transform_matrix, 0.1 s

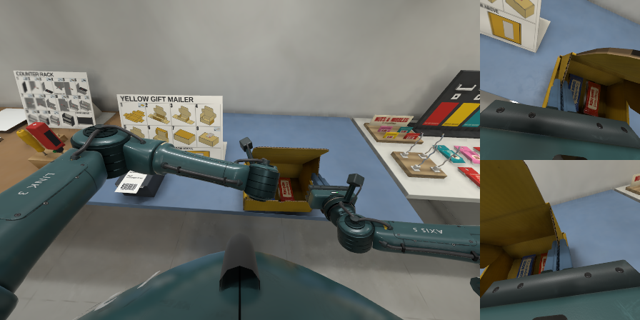R 457 -242 137, 96 -1 -29, -2 -100 -4, 2. L 464 -35 148, 71 3 -71, 7 -100 3, 2. Base. Head 0 45. Camera 110 0 560, 71 0 -71, 0 -100 0
right matrix: 0.294 -0.021 0.956 0.457 -0.040 -0.999 -0.010 -0.242 0.955 -0.035 -0.295 0.137; gripper: 0.002
left matrix: 0.704 0.074 0.706 0.464 0.071 -0.997 0.034 -0.035 0.706 0.027 -0.707 0.148; gripper: 0.002
base: 0.000 0.000 0.000
head: -0.001 0.784

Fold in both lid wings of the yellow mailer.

right matrix: 0.308 -0.017 0.951 0.456 -0.037 -0.999 -0.006 -0.243 0.951 -0.033 -0.308 0.132; gripper: 0.000
left matrix: 0.630 0.066 0.774 0.456 0.068 -0.997 0.029 -0.035 0.774 0.035 -0.632 0.136; gripper: 0.000
head: -0.003 0.784
